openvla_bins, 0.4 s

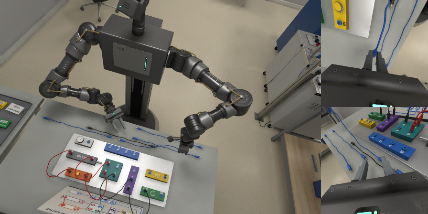R -245 137 1185, 45 89 12, -78 45 -44, 39. L 117 243 1097, -12 56 82, 22 -79 57, 12. Base. Camera 1986, 16 -54 -83

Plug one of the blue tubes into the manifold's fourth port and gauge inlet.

128 128 128 128 128 128 89 68 85 95 139 83 157 0 128 128 128
